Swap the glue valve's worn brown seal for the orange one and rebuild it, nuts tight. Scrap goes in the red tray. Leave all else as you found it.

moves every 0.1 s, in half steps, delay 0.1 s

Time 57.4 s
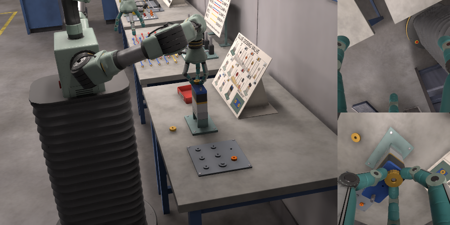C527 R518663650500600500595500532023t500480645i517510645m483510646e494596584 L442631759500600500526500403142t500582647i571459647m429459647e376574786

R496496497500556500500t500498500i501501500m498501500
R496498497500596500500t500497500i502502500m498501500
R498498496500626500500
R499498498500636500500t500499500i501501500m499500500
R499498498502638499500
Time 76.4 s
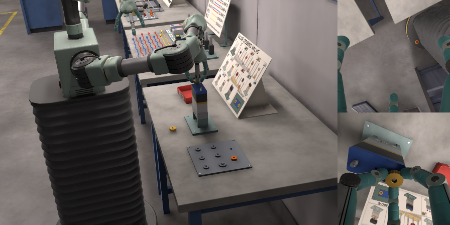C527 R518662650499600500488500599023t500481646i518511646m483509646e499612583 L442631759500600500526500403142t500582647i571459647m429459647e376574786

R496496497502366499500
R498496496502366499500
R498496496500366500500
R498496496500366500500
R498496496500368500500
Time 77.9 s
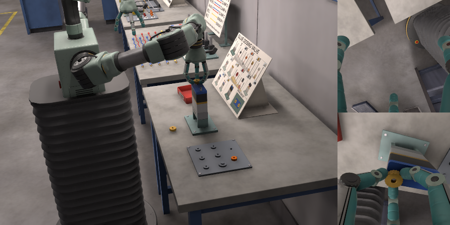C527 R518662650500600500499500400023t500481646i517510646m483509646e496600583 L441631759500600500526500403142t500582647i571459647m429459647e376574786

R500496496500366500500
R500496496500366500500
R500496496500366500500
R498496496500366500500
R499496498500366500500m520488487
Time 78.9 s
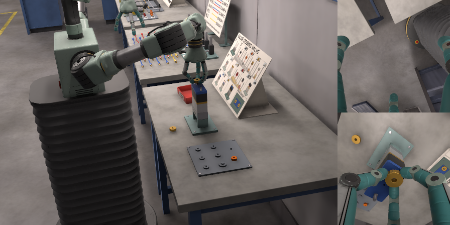C527 R518662650500600500595500530023t500481646i518509646m484510645e494595584 L441631759500600500526500403142t500582647i571459647m429459647e376574786

R498480496
R496472497
R496468497
R499470498
R499476498
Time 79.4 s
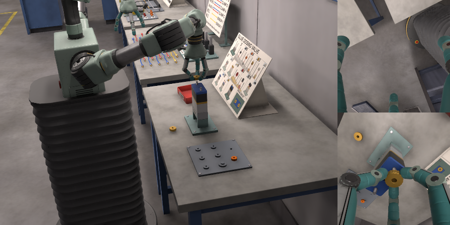C527 R518657650500600500594500533023t500481646i518510646m483509646e493593584 L442631759500600500526500403142t500582647i571459647m429459647e376574786

hold
Rt500512495i483492492m514491493
Rm513491493
Ri484492492
Rt500511495
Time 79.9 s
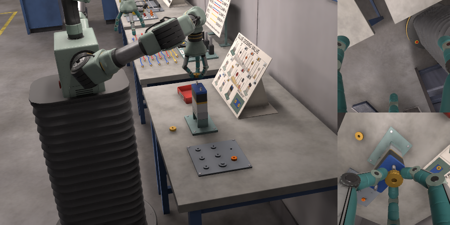C527 R518655650500600500595500533024t500480646i517510646m483509646e492591584 L442631759500600500526500403142t500582647i571459647m429459647e376574786

R497496499500502500500i486492492m513492493
R489496506500506500500i486493493
R481496515500514500500t500510495
R461498533500530500500
R446500550500546500500t500511495i486492493
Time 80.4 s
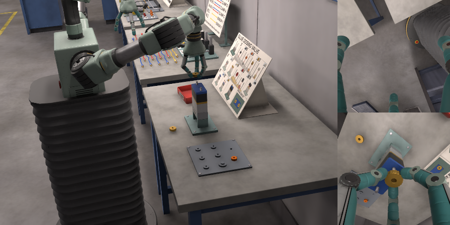C527 R516655651500600500596500528024t500480646i517510646m482509646e493591585 L442631759500600500526500403142t500582647i571459647m429459647e376574786

R427506570502570499500t500512495i485492492m514492492
R417520577502588499500t500513494i483491491m516491491
R420544574502602499500t500515493i481489489m518490489
R432570563501608502500t500518491i478487486m522488487
R452596542501614502500
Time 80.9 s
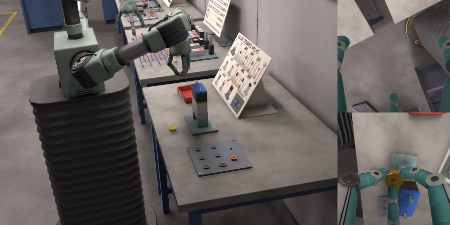C527 R501660667501600500595499470023t500480646i517510646m483509646e496593595 L441631759500600500526500403142t500582647i571459647m429459647e376574786

R471616523501618502500m521488487
R486628508502618499500
R494632501502614499500
R496628497502604499500
R496620497500590500500
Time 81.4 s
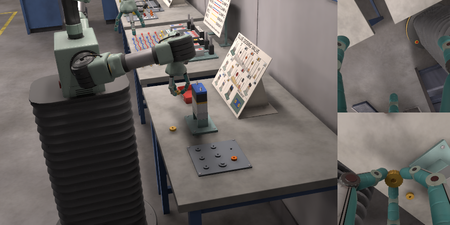C527 R496687672500600500539500408023t500481646i517510645m483509645e502610603 L442631759500600500526500403142t500582647i571459647m429459647e376574786

R496602497500566500500
R499582498500542500500
R499556498502520499500
R499536498
R498518496
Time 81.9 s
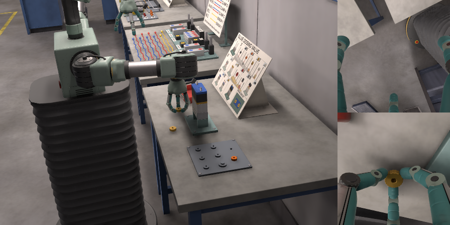C527 R496706672499600500501500400023t500480646i517510645m483509645e504628604 L441631759500600500526500403142t500582647i571459647m429459647e376574786

hold
hold
hold
R499496498t500514494i481490490m517490491
R499494498t500506498i493496497m507496497
R499486498t500499500i501500500m499500500
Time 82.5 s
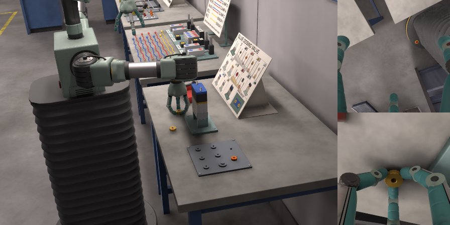C527 R496708672500600500501500400023t500480646i517510646m483509646e504630604 L441631759500600500526500403142t500582647i571459647m429459647e376574786

R499472498500502500500t500498500i502501500m499501500
R499446498499510498500t500497500i502501500m498502500
R498422496501520497500t500497500i503502500m497502500
R498396496501538497500t500489500i509506500m490506500
R498380496503554496500t500481500i516510500m483510500
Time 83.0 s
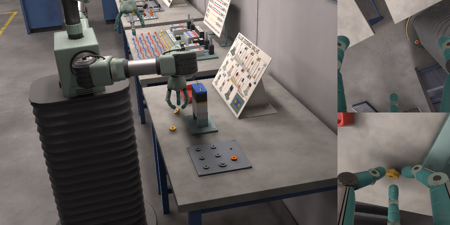C527 R496699672501600500494500400032t500476646i521512646m480511646e504625604 L441631759500600500526500403142t500582647i571459647m429459647e376574786

R502370495503566496500t500475500i522513500m478513500
R505370488502574495500t500476500i522513500m478513500
R512374473503578496500m485509500
R522380461504582495500
R535394440506582494500
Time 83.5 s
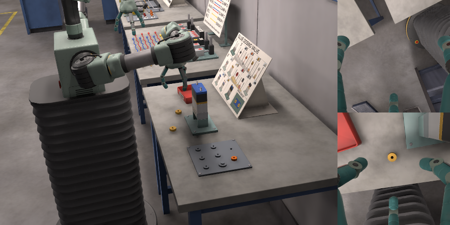C527 R498671669504600501445503417094t500444647i548528646m453527646e502610600 L441631759500600500526500403142t500582647i571459647m429459647e376574786

R545410425506580494500
R557432409505576497500
R561450403505572497500
R560470406505562497500
R552484417504550495500
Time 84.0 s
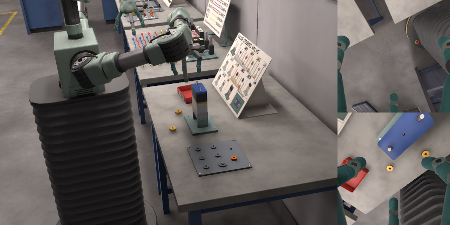C527 R509655652508600502408508462097t500443646i549529646m451528646e496601583 L441631759500600500526500403142t500582647i571459647m429459647e376574786

R541494437503534496500
R526498456501520497500
R513498477
hold
R499498498500500500500
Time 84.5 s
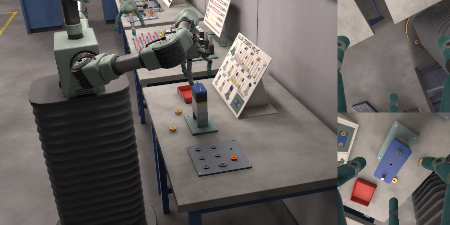C527 R516654641510599502402511482097t500443646i549529646m451528646e492602572 L442631759500600500526500403142t500582647i571459647m429459647e376574786

hold
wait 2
R498508496
R497522499
R499546498
R499564498
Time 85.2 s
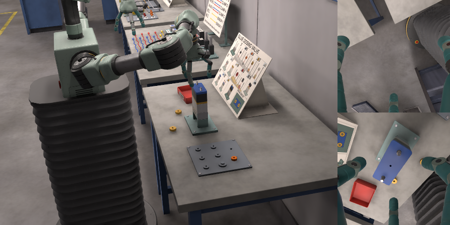C527 R516656641510599502402510482097t500443646i549529646m451528646e493603572 L441631759500600500526500403142t500582647i571459647m429459647e376574786

R501572497
R502568499
R504554500
R505536502
R504518500
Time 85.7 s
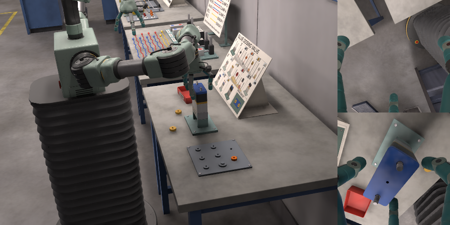C527 R517671641510599502402510482097t500443646i549529646m451528646e495612571 L442631759500600500526500403142t500582647i571459647m429459647e376574786

hold
hold
hold
Rt500514500i491495500m508495500
Rt500528501i482489501m518490501
Rt500525502i483490502m518490502
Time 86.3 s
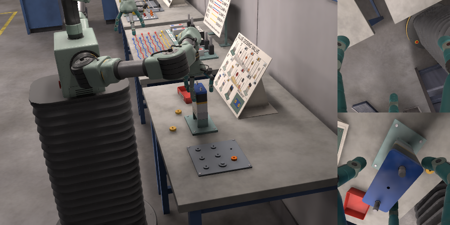C527 R518672641510599502402510482093t500446647i548528646m452527646e495613572 L441631759500600500526500403142t500582647i571459647m429459647e376574786

Rt500524500i484490501m516491501
Rt500524497i484490500m516490499
Rt500528494i484486498m517487497
Rt500528493i487485498m513485498
Ri491484498m509484498
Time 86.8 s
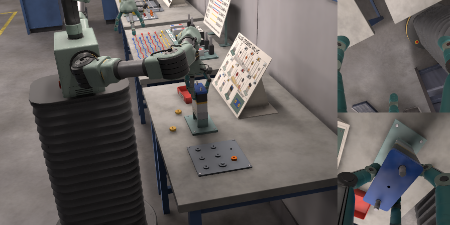C527 R518672641511599502402511482056t500468651i531524650m470524649e495613572 L441631759500600500526500403142t500582647i571459647m429459647e376574786

Rt500526492i493484497m506484498
Ri494484498m505484498
Rt500524492i489486496m510486496
hold
Ri490485497
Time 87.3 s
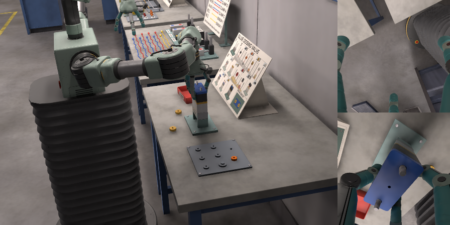C527 R518672641510599502402510482051t500471651i528523650m473523650e495613572 L441631759500600500526500403142t500582647i571459647m429459647e376574786

Ri492485497m508486497
R496498497i494485497m507485497
R497492499m506485498
R497480499
R497464499
R497444499
R495432498
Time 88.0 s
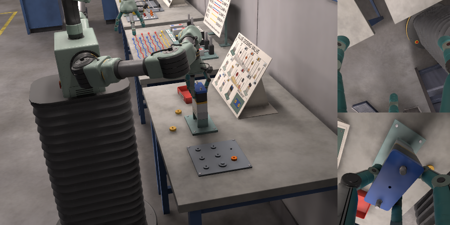C527 R518670641510600502402510482048t500472651i526523649m475523650e495612572 L442631759499600500526500403142t500582647i571459647m429459647e376574786

R495434498
R497444499
R497458499
R497468499
R496474497
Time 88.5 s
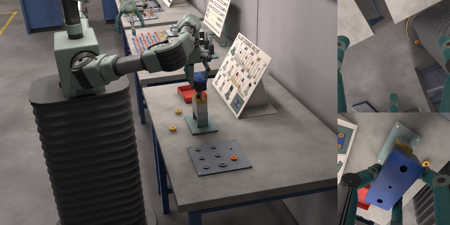C527 R518658641510599502402510482050t500471652i526524649m475524650e493605572 L442631759500600500526500403142t500582647i571459647m429459647e376574786

R497476499
R499474498
R499474498
R499478498
hold
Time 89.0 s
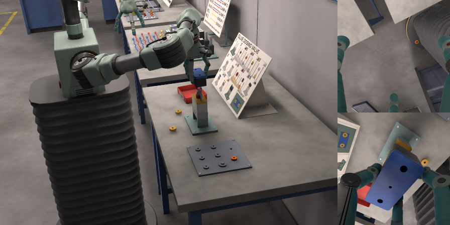C527 R518654641510599502402510482051t500470652i526525649m475525650e493602573 L442631759500600500526500403142t500582647i571459647m429459647e376574786

hold
R497494499
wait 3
R493490499
R489484501
R473478505
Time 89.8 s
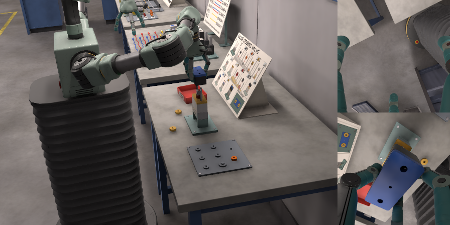C527 R518652641510599502402510482051t500470652i526525649m475525650e492602573 L442631759500600500526500403142t500582647i571459647m429459647e376574786

R457478512
R435480519
R420484525
R410490531501500502500
R405498531
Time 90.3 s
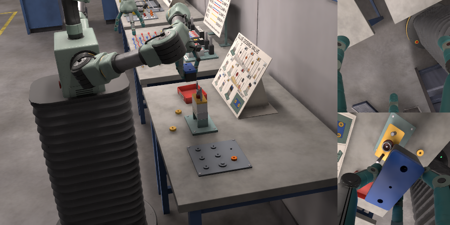C527 R507649645511599502402511482051t500470652i526525649m475525650e492599574 L442631759500600500526500403142t500582647i571459647m429459647e376574786

R410514531
R419530526
R432552521501500502500
R443568517
R457584512
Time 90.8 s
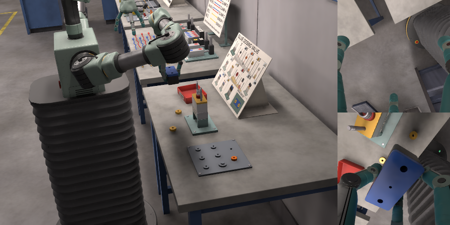C527 R489656652510599502402510482051t500470652i526525649m475525650e496601581 L441631759500600500526500403142t500582647i571459647m429459647e376574786

R466592509502500504500
R478596505
R485596501
R493596499
R495598498
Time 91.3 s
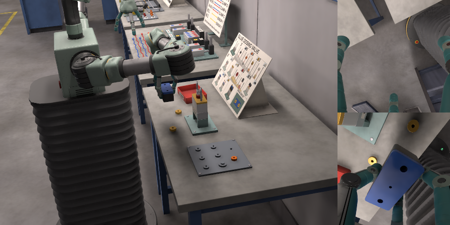C527 R483677654508600503402508482051t500470652i526525649m476525650e500615586 L442631759500600500526500403142t500582647i571459647m429459647e376574786

R498596496
R496592497501500502500
R498580496
R498566496
R499548498
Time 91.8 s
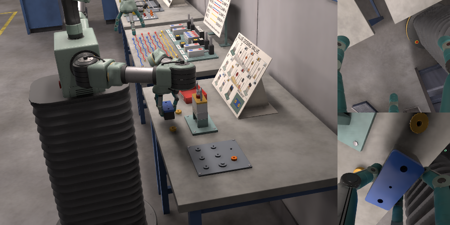C527 R483698654507600503402507482051t500470652i526525649m476525650e502631586 L442631759500600500526500403142t500582647i571459647m429459647e376574786

R499532498e499518503
R497520499
R496512497
R496506497
hold
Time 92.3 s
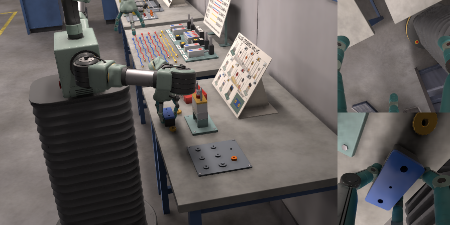C527 R483705654507600503402508482051t500470652i526525649m476525650e502636587 L441631759500600500526500403142t500582647i571459647m429459647e376574786

hold
R499504498t500520494i494492498m506491498
Rt500507499i499496500m501496500
R494502497t500499500i501500500m499500500
R491500496t500497500i502500500m497500500
R488496495t500497499i504501500m496501500
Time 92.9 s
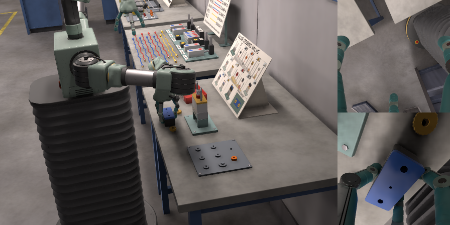C527 R483705654508600503402508482054t500468652i526527649m476527650e502636587 L441631759500600500526500403142t500582647i571459647m429459647e376574786

R488490495t500497499i505502500m495502500
R491482496t500492495i509500498m492499498
R495472498t500488494i513500498m488499498
R497456499t500482493i518503498m483501498
R499440498t500482497i520506498m480506498
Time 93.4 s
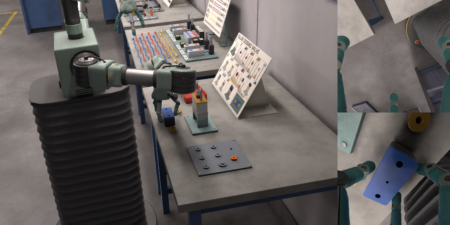C527 R481702654507600503402508482073t500455647i538527648m465526648e502635587 L441631759500600500526500403142t500582647i571459647m429459647e376574786

R499430498t500490500i513504499m487504498
R499428498i505501500m495501499
R499442498t500501501i498498500
R498458496
hold
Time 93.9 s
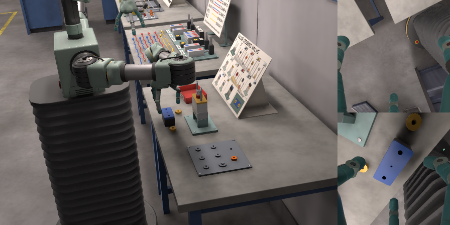C527 R482689654507600503402508482100t500443646i551530647m450529647e502626586 L441631759500600500526500403142t500582647i571459647m429459647e376574786

R499490498i499499500
hold
hold
hold
R499488498t500503500i497498500m503498500
R499472498t500511500i490494500m510494500
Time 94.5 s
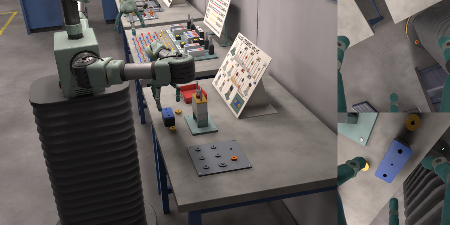C527 R482687654507600503402508482099t500443646i550529647m450529647e502624586 L441631759500600500526500403142t500582647i571459647m429459647e376574786

R501446497i490494500m510494500
R504422495498500501500t500508500i490494500m510494500
R512398493497500504500t500510500i490494500m510494500
R522386490t500511500i490494500m510494500
R541386484498500505500t500511500i489494500m511494500
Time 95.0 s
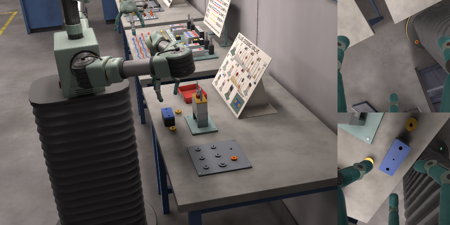C527 R483675653507600502402507482071t500456646i537522647m463522647e500616585 L441631759500600500526500403142t500582647i571459647m429459647e376574786

R559396479498500505500t500512500i490494500m510494500
R582422471498500505500t500505499i493496498m507496498
R600448466498500505500t500518494i478487490m522487490
R613476461t500502500i496498499m504498499
R616494462497500504500t500514495i483490492m517490492
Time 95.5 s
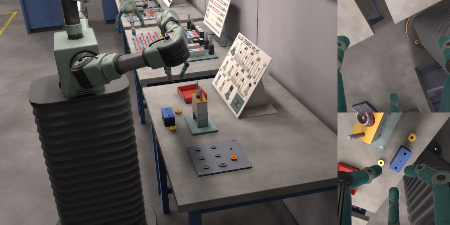C527 R496655649502600501402503482034t500473645i521512644m479512644e495603578 L441631759500600500526500403142t500582647i571459647m429459647e376574786

R603508464t500494503i510506505m490505505
R587518471498500501500i509505504m491505504
R556528481
R528540489
R509554495
